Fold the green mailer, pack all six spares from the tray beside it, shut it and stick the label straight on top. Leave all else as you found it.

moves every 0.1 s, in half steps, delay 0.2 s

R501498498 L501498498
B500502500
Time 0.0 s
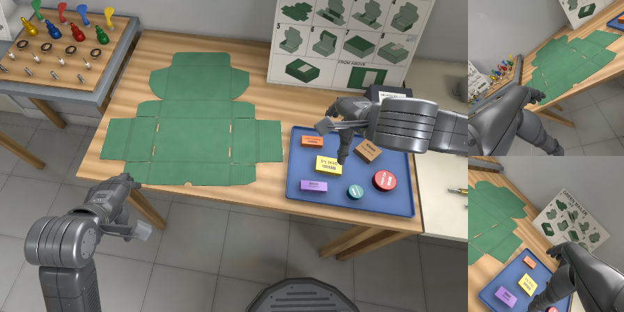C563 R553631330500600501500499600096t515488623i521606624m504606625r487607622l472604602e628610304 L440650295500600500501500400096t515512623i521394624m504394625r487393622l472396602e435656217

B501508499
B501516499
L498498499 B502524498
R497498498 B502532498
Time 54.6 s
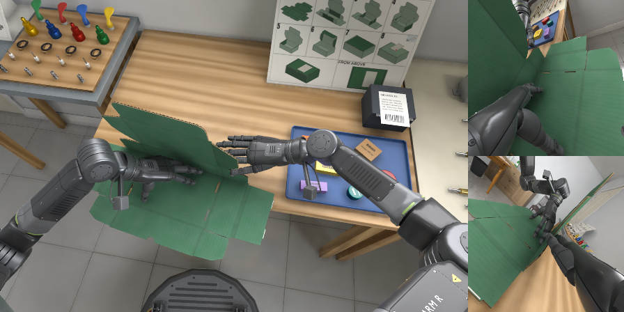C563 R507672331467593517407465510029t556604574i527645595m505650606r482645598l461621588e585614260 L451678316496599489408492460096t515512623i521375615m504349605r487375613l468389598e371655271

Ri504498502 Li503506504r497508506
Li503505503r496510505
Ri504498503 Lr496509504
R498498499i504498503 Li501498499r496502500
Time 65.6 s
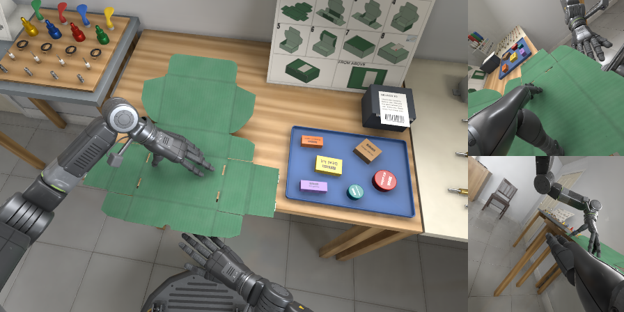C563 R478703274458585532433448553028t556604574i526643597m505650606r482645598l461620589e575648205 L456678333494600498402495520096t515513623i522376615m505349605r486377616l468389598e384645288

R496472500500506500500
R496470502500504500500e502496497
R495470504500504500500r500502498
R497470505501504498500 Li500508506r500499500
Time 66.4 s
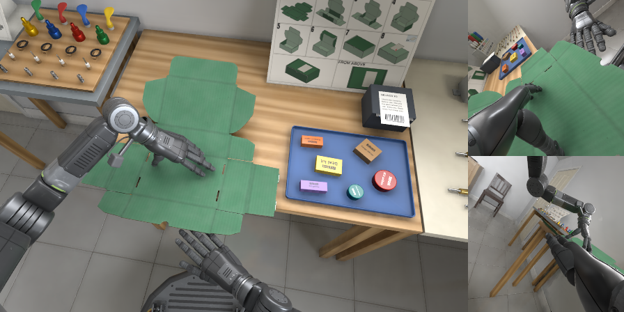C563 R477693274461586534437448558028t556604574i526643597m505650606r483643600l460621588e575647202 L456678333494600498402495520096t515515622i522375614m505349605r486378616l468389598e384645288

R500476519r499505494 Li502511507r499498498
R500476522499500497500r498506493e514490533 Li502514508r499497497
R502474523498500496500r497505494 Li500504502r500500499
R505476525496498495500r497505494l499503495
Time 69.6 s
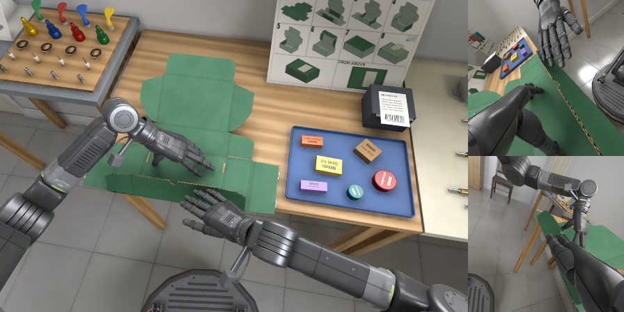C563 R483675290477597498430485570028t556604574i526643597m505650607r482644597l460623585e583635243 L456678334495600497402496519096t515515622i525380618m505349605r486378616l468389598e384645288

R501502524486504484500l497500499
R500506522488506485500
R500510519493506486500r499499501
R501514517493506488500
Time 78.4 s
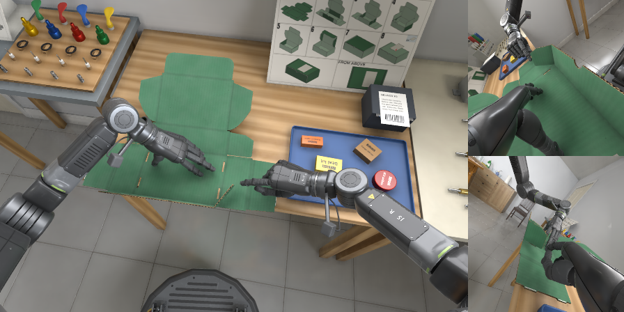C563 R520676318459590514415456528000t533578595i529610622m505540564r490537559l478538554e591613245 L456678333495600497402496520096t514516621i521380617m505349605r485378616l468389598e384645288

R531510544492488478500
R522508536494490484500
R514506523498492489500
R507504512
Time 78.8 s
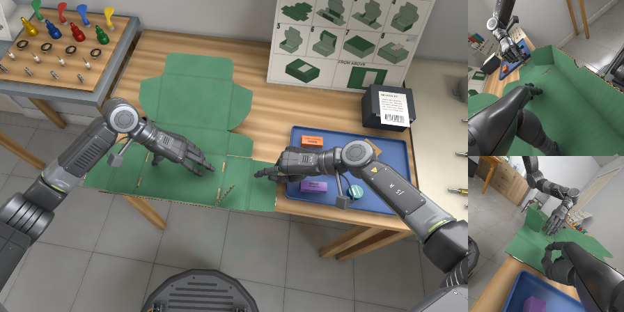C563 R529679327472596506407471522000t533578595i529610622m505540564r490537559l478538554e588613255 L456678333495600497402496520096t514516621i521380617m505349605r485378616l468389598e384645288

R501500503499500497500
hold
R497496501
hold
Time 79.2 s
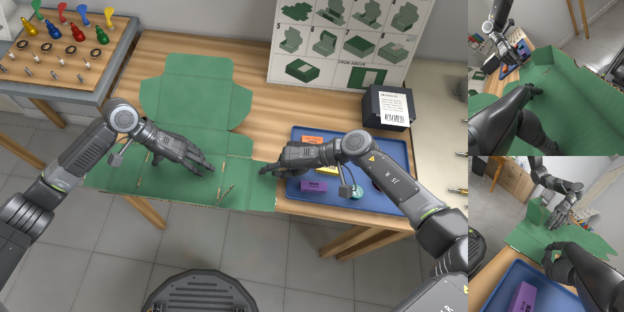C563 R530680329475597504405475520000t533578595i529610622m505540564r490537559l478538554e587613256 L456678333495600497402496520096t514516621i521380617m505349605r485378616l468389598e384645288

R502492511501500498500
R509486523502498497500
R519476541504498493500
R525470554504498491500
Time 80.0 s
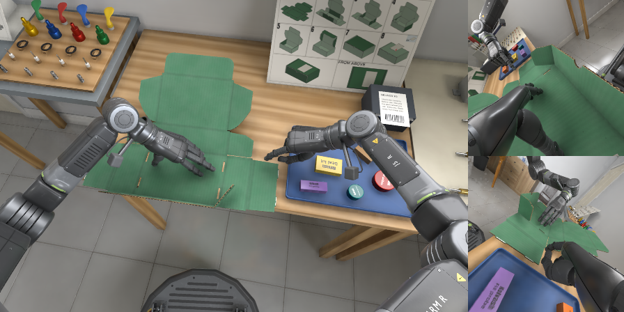C563 R537673341481598507404480518000t533578595i529610622m505540564r490537559l478538554e582611265 L456678333495600497402496520096t514516621i521380617m505349605r485378616l468389598e384645288

R509486523
R503494509
R499496502501500498500
hold
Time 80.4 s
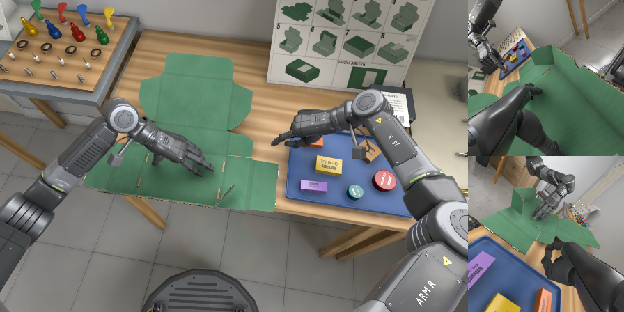C563 R540670348484598507403483517000t533578595i529610622m505540564r490537559l478538554e579610269 L456678333495600497402496520096t514516622i521380617m505349605r485378616l468389598e384645288

hold
Ri500501499
Rt507503499i500507496m500498509r500500502
Rt516510495i499518490m500509541r500500525l501497508
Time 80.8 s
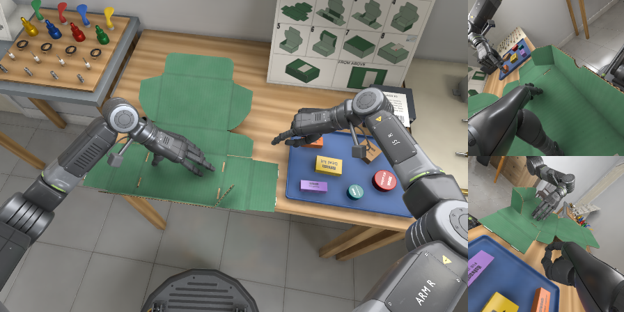C563 R540670348484598507403483516000t533578595i529610622m505540564r490537559l478538554e579610269 L456678333495600497402496520096t514516622i521380617m505349605r485378616l468389598e384645288

Rt520517489i498527482m499557561r497531558l496509538
Rt515521482i498522484m500606532r493589548l485550548
Rt505518482m499601494r493605509l479583521
R498498499t500510489i499505494l486569496
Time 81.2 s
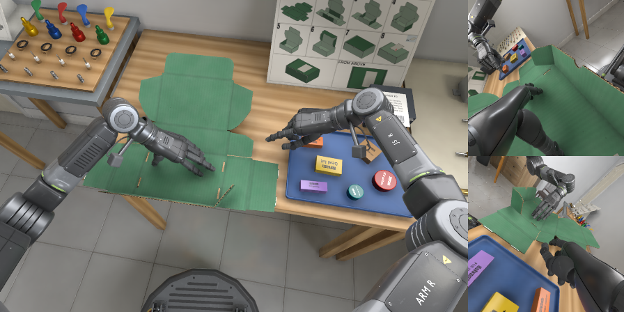C563 R540670348484598507403483516006t556595585i527636605m506596628r487571620l474548595e579610269 L456678333495600497402496520096t514516622i521380617m505349605r485378616l468389598e384645288

Ri500503496r499527481l494537481
Rt500500501i500504496m500504495r499507492l501509493
R498500499t501499501m500502498l501506494
R499506502t499500500l502503497
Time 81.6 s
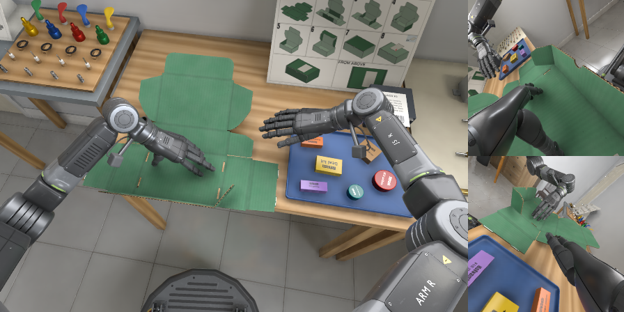C563 R540670348484598507403483516028t556604574i527643598m505652603r483644599l458620588e579610269 L456678333495600497402496520096t514516622i521380617m505349605r485378616l468389598e384645288

R500514504i500501499
R498524506501498498500i500501498
R497532508t501500500
R495538508503498499500
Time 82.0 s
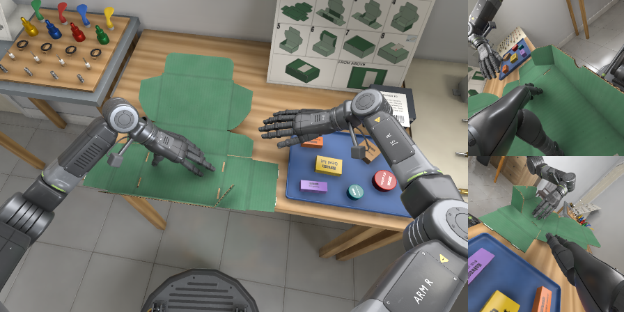C563 R540673349484598508403483516030t555604574i527644596m505654602r482644597l460623585e578611270 L456678333495600497402496520096t514516622i521380617m505349605r485378616l468389598e384645288

R493538510502498501500i500501498
R492538512i500501498
R491538513501498498500i500502497
R490538512501498498500i500502497
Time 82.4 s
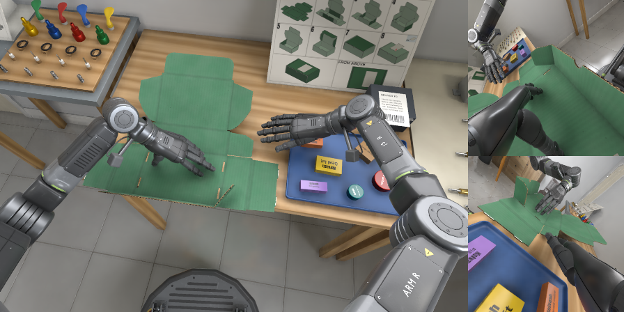C563 R540681351484598508403483514029t556604574i526642600m505654602r482644597l460623585e574615273 L456678333495600497402496520096t514516622i521380617m505349605r485378616l468389598e384645288

R488532511
R480520509
R476506508
R475498505
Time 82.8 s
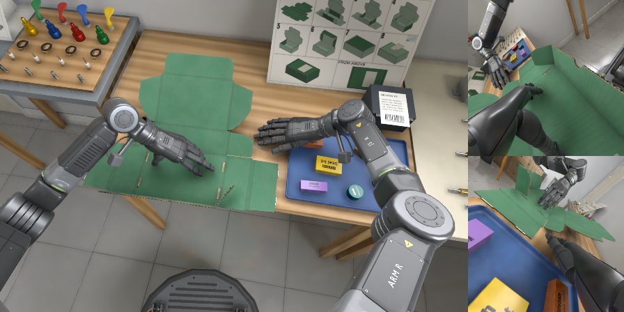C563 R537687353484598508402483514028t556604574i526641600m505654602r482644597l460623585e569619277 L456678333495600497402496520096t514516622i521380617m505349605r485378616l468389598e384645288

R480496501503500499500
R484490495
R490484489504500500500
R491474487508502503500
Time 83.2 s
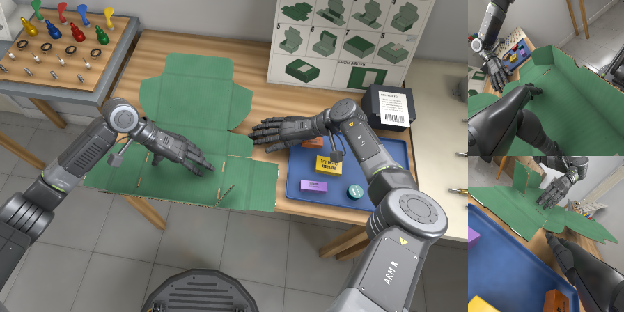C563 R533687354484598509402483513028t556604574i526641600m505654602r482644597l460623585e569619277 L456678333495600497402496520096t514516622i521380617m505349605r485378616l468389598e384645288

R486470484508502503500
R481466481507504504500
R475466479507504504500i501503496
R471468482508504503500i501504495
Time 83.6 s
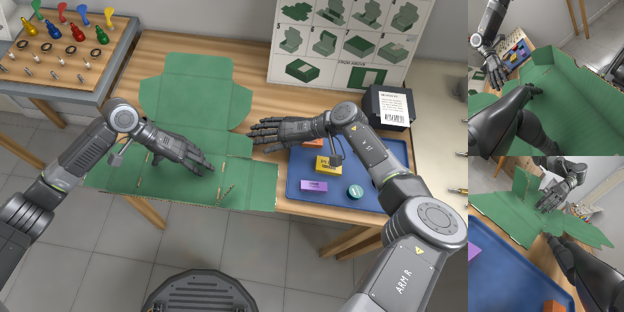C563 R531682351483598514403481514028t556604574i526640601m505654602r482644597l460623585e575617272 L456678333495600497402496520096t514516622i521380617m505349605r485378616l468389598e384645288

R468470484508504503500i501504494
R464474486508504503500i501504494
R462480485509506501500i501504493
R458482487510508499500i501504493
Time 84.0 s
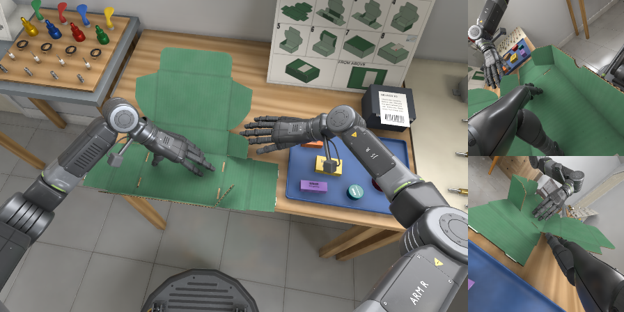C563 R526676348482596520404479516028t556604574i526641601m505654602r482644597l460623585e580614267 L456678333495600497402496520096t514516622i521380617m505349605r485378616l468389598e384645288

R456484491511508498500i501504493m500499500
R452488493510508495500i500500498
R456494495513508491500i500503496m501501498
R457496496512510489500i500502497
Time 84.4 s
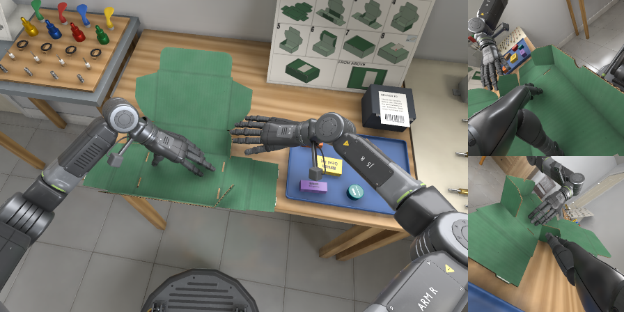C563 R518673347485595527404479520028t556604574i527642599m503652604r482644597l460623585e582612265 L456678333495600497402496520096t514516622i521380617m505349605r485378616l468389598e384645288

R462496497512508489500m502502498
R469496499508506491500i500502498m503502498
R480498501506504494500i500503497
R487498501i500502497m503500500
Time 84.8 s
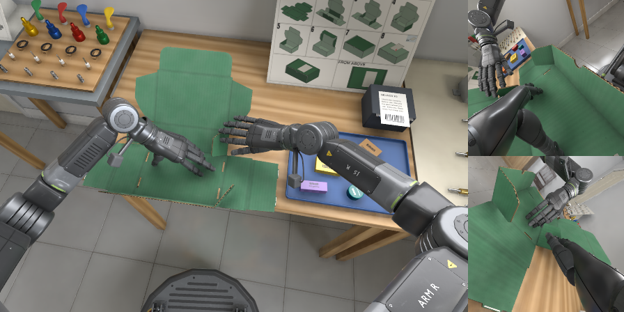C563 R511673347492594534404483524029t556604574i527642599m503653602r482644597l460623585e582609266 L456678333495600497402496520096t514516622i521380617m505349605r485378616l468389598e384645288

Rm503500500
R498498499501498498500i500500499
R498498499m502500501
hold
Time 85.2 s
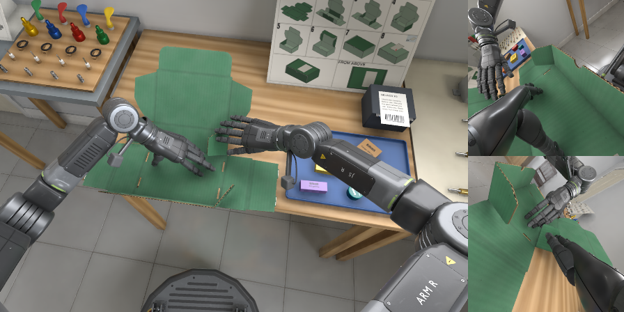C563 R510673347494593536405484525029t556604574i527643597m504653601r482644597l460623585e581608267 L456678333495600497402496520096t514516622i521380617m505349605r485378616l468389598e384645288

hold
Ri500499500m502501498
Ri500501500m502501499
Ri500499501m502501498
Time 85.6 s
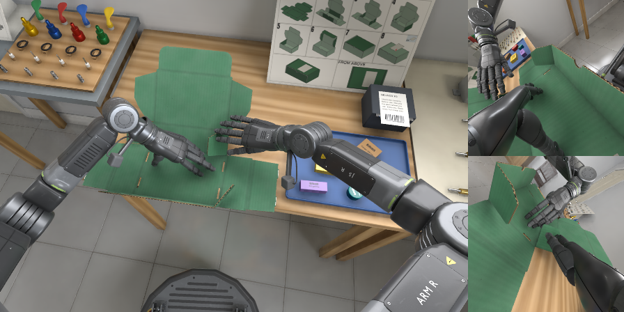C563 R510673347494593537404484525029t556604574i527643596m504654602r482644597l460623585e581608267 L456678333495600497402496520096t514516622i521380617m505349605r485378616l468389598e384645288

Ri500499501m502500500
Ri500499500m502496504
Ri500500501m502499500
Ri500501499m503500498
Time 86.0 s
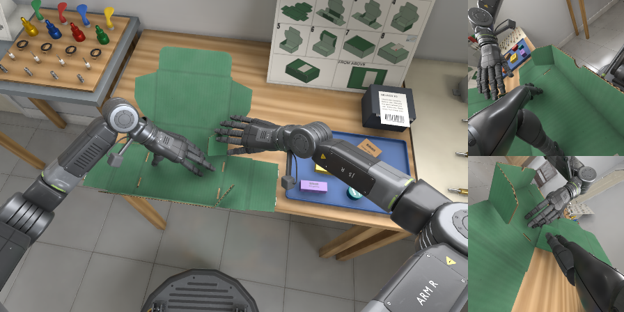C563 R510672347494593537404484525029t556604574i527642597m504653603r482644597l460623585e581608267 L456678333495600497402496520096t514516622i521380617m505349605r485378616l468389598e384645288

Ri500501500m503502497
Rm503502496
Rm503501496
Ri500498502m504501496
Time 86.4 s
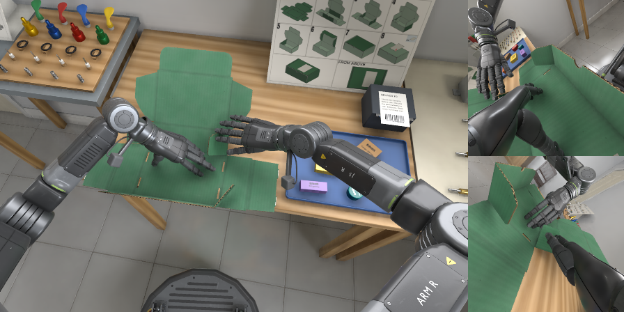C563 R510672347494593537405484525029t556604574i527644597m504652604r482644597l460623585e581608267 L456678333495600497402496520096t514516622i521380617m505349605r485378616l468389598e384645288

Rm504498499
Ri500498502m504500498
Ri500500499
Ri500501498m503501498
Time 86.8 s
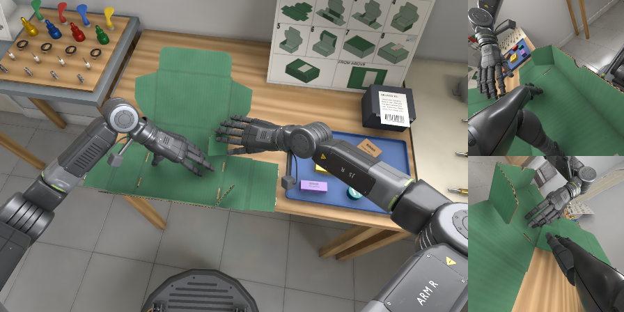C563 R510673347494593536404484525029t556604574i527643597m504652601r482644597l460623585e581608267 L456678333495600497402496520096t514516622i521380617m505349605r485378616l468389598e384645288

Rm503500500
Ri499500500m503500501
hold
Ri499499501m503500502
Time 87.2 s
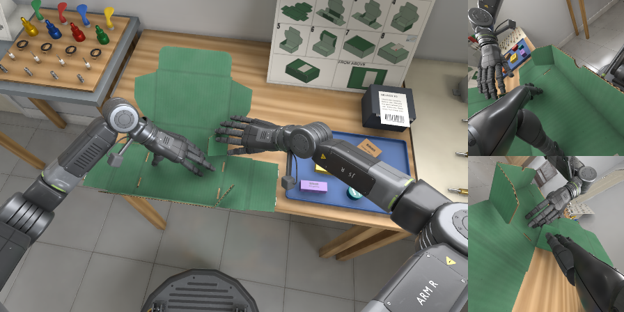C563 R510673347494593536404484525030t556604574i527644596m505654599r482644597l460623585e581608267 L456678333495600497402496520096t514516622i521380617m505349605r485378616l468389598e384645288

hold
Ri498499502m502499502
Ri499499502m502499502
Ri499499501m502499502
hold
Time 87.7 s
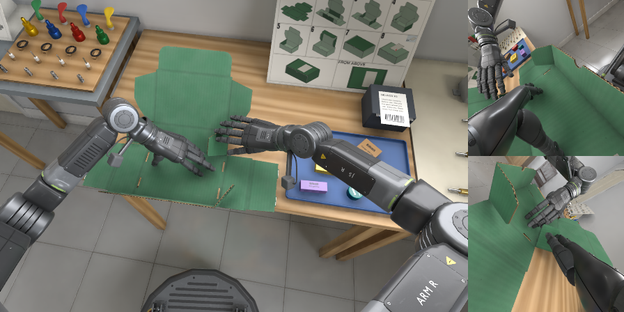C563 R510673347494593537404484525030t556604574i527643597m505654601r482644597l460623585e581608267 L456678333495600497402496520096t514516622i521380617m505349605r485378616l468389598e384645288

hold
Ri500501499
Ri501501499
hold
Rm501498502
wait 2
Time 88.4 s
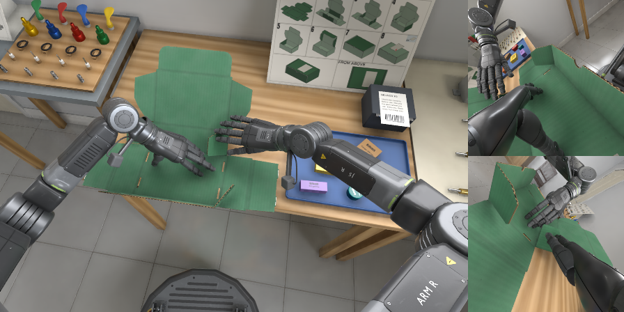C563 R510673347494593537404484525030t556604574i527643597m505654602r482644597l460623585e581608267 L456678333495600497402496520096t514516622i521380617m505349605r485378616l468389598e384645288

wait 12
Rm502499502
hold
Rm502499501
hold
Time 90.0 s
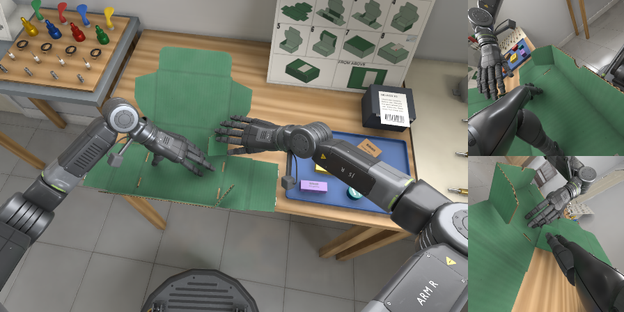C563 R510673347494593537404484525030t556604574i527643597m504654602r482644597l460623585e581608267 L456678333495600497402496520096t514516622i521380617m505349605r485378616l468389598e384645288

hold
Rm503500500
hold
Rm504501499
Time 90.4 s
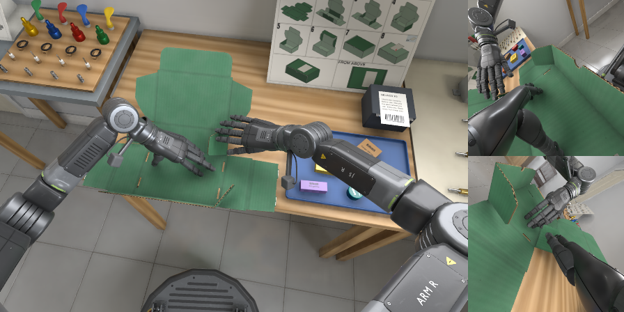C563 R510672347494593537405484525029t556604574i527643597m503652604r482644597l460623585e581608267 L456678333495600497402496520096t514516622i521380617m505349605r485378616l468389598e384645288

Rm504501498
hold
Rm504500498
Rm504500498
Rm505501497
Rm505502496
Rm505503495
Rm505503493
Rm504504493
Rm503503493
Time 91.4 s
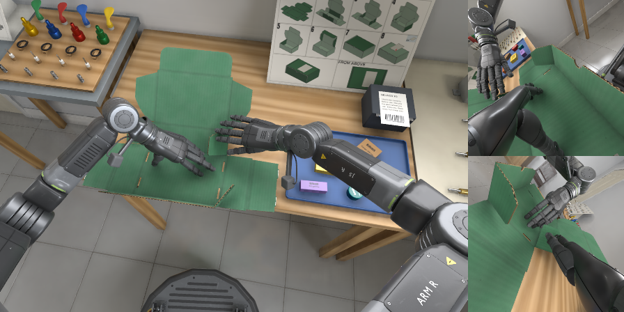C563 R510673347494593537405484525030t556604574i527643597m505654602r482644597l460623585e581608267 L456678333495600497402496520096t514516622i521380617m505349605r485378616l468389598e384645288

Rm502502494
Rm502501497
Ri500499501m501500499
Rm500499502
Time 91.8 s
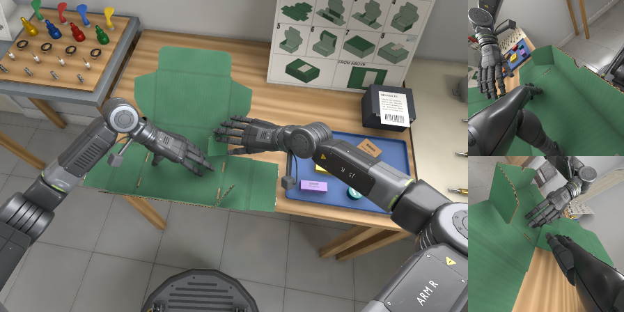C563 R510673347494593536404484525031t556604574i527644596m507657594r482644597l460623585e581608267 L456678333495600497402496520096t514516622i521380617m505349605r485378616l468389598e384645288

Rm500499503
Ri500499501m499499503
Ri500499502m499498503
Ri500500501m499498503
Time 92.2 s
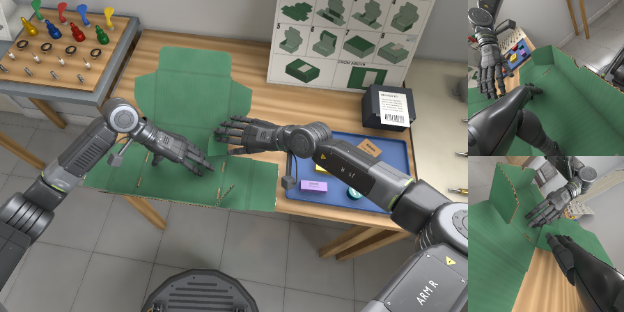C563 R510673347494593536404484525031t556604574i527643597m506657596r482644597l460623585e581608267 L456678333495600497402496520096t514516622i521380617m505349605r485378616l468389598e384645288

Ri500501499m500498504
hold
Rm501498504
hold
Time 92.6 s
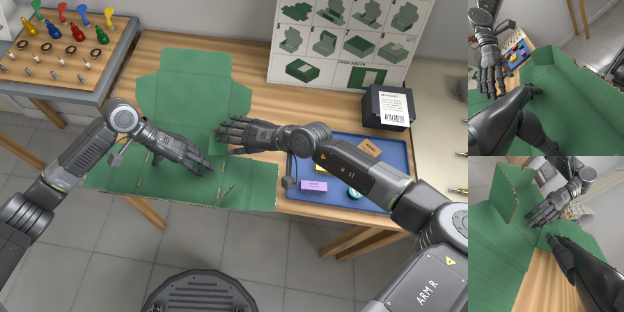C563 R510673347494593537404484525031t556604574i527643597m504656598r482644597l460623585e581608267 L456678333495600497402496520096t514516622i521380617m505349605r485378616l468389598e384645288

Rm501497504
Rm502496505
Rm502496505
hold
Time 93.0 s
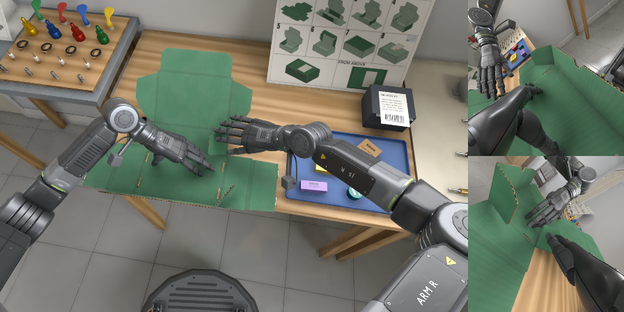C563 R510673347494593537404484525030t556604574i527644597m503655600r482644597l460623585e581608267 L456678333495600497402496520096t514516622i521380617m505349605r485378616l468389598e384645288

hold
Rm503497503
hold
Rm504497503
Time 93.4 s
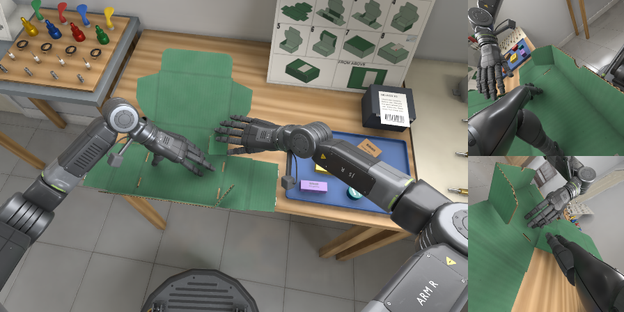C563 R510672347494593537405484525030t556604574i527644597m503654601r482644597l460623585e581608267 L456678333495600497402496520096t514516622i521380617m505349605r485378616l468389598e384645288

Rm504497504
hold
Rm504496504
Rm504498502
Rm504497502
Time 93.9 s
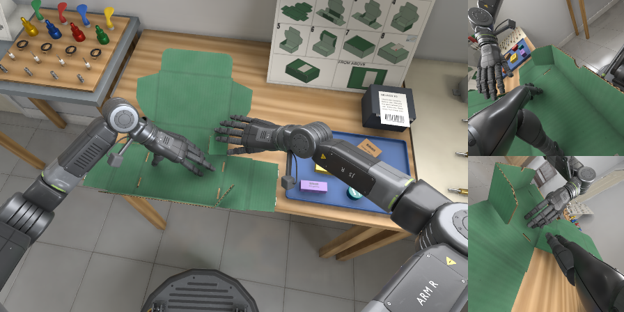C563 R510672347494593537405484525030t556604574i527644597m503654602r482644597l460623585e581608267 L456678333495600497402496520096t514516622i521380617m505349605r485378616l468389598e384645288

Rm505497503
hold
Rm505496505
hold
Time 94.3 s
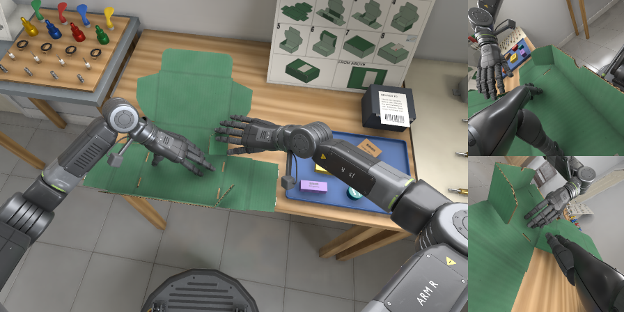C563 R510672347494593537405484525030t556604574i527644597m504654601r482644597l460623585e581608267 L456678333495600497402496520096t514516622i521380617m505349605r485378616l468389598e384645288

hold
hold
hold
hold
Rm505497503
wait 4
R509498497497498498500
R520494494494496498500
R531490492492496497500m504496504
R537484491491494499500
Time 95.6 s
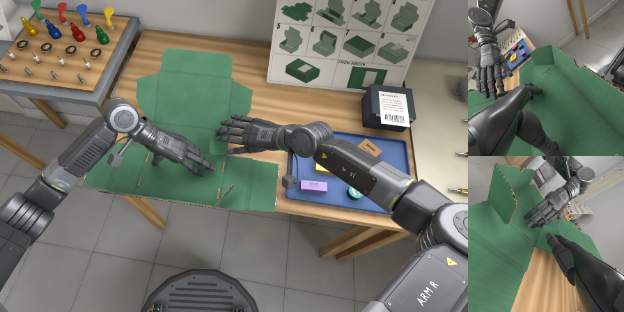C563 R511672347493593535405484525030t556604574i527644597m505654601r482644597l460623585e582608266 L456678333495600497402496520096t514516622i521380617m505349605r485378616l468389598e384645288

R539480484490494501500
R536476481487492501500
R525474476487492499500m502497503
R515470474485492497500m501498502
